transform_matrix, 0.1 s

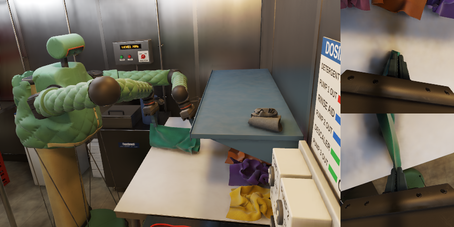R 566 29 1052, 19 -1 -98, -6 -100 0, 2. L 802 11 1047, 37 -3 -93, -7 -100 0, 2. Base. Camera 1104 -1336 1646, -29 89 -34, 96 28 -8
right matrix: 0.980 -0.065 0.186 0.566 -0.064 -0.998 -0.013 0.029 0.186 0.001 -0.983 1.052; gripper: 0.002
left matrix: 0.927 -0.071 0.368 0.802 -0.065 -0.997 -0.029 0.011 0.369 0.003 -0.929 1.047; gripper: 0.002
base: 0.000 0.000 0.000

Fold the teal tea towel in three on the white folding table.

right matrix: 0.980 -0.065 0.188 0.566 -0.063 -0.998 -0.016 0.029 0.189 0.003 -0.982 1.053; gripper: 0.000
left matrix: 0.923 -0.066 0.378 0.803 -0.060 -0.998 -0.029 0.011 0.379 0.004 -0.925 1.049; gripper: 0.000
